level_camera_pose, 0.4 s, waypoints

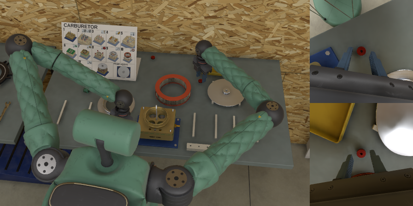R 219 1475 1445, 0 100 0, 53 0 -85, 42. L -206 1476 1082, -15 97 -17, -73 0 68, 42. Base. Camera 1512, -2 76 65, 100 2 0
R555869611500600500553500415042 L448869521485597483427500568042 B500500500

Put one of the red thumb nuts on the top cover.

L448874521
